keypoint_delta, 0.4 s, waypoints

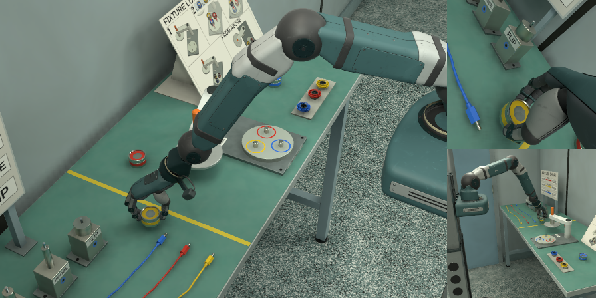R -183 1099 1006, 0 100 0, -100 0 4, 40, tips 15 19 124, 21 73 125, 4 74 125. Base. Camera 1989, 0 66 75, 100 1 0

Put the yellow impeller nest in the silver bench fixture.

R504461502486499500516499499t501519496i499487497m500493498 B500500500
